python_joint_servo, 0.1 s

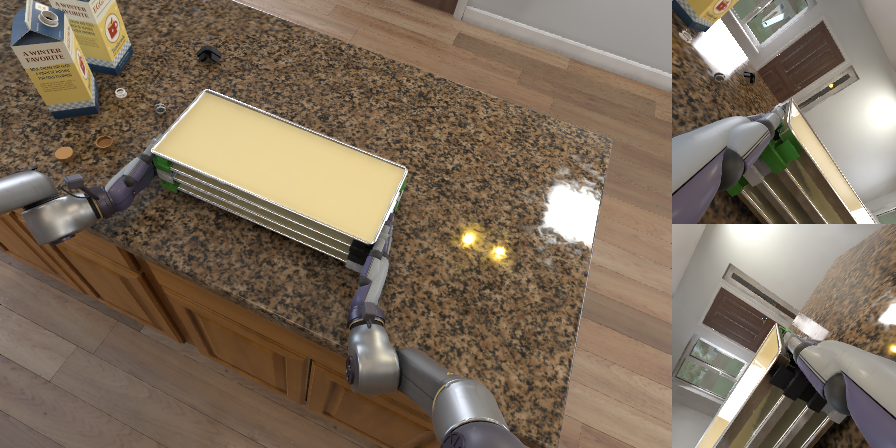R joints 6 39 116 149 56 -89, 622 -78 996, 51 86 0, 85 -50 -16, 34, tips 61 115 82, 34 160 105, 5 170 111, -23 163 103. L joints 24 38 87 97 51 -43, 645 248 995, 34 -94 -1, -93 -33 15, 34, tips 61 -114 82, 34 -160 105, 6 -169 111, -22 -162 104. Camera 188 -155 1743, 52 11 -85, 32 -94 8
right.servo_j([0.106, 0.678, 2.033, 2.601, 0.971, -1.553])
right.gripper.move(0.034)
right.move_thumb(0.061, 0.115, 0.082)
right.move_index(0.034, 0.160, 0.105)
right.move_middle(0.005, 0.170, 0.111)
right.move_ring(-0.023, 0.163, 0.103)
left.servo_j([0.411, 0.671, 1.512, 1.694, 0.897, -0.752])
left.gripper.move(0.034)
left.move_thumb(0.061, -0.114, 0.082)
left.move_index(0.034, -0.160, 0.105)
left.move_middle(0.006, -0.169, 0.111)
left.move_ring(-0.022, -0.162, 0.104)

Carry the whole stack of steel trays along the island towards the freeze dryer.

right.servo_j([0.107, 0.682, 1.977, 2.464, 1.007, -1.540])
right.gripper.move(0.030)
right.move_thumb(0.058, 0.114, 0.084)
right.move_index(0.033, 0.160, 0.105)
right.move_middle(0.004, 0.161, 0.121)
right.move_ring(-0.018, 0.131, 0.130)
left.servo_j([0.382, 0.690, 1.490, 1.690, 1.005, -0.822])
left.gripper.move(0.019)
left.move_thumb(0.060, -0.114, 0.084)
left.move_index(0.033, -0.159, 0.104)
left.move_middle(0.004, -0.158, 0.123)
left.move_ring(-0.018, -0.131, 0.130)
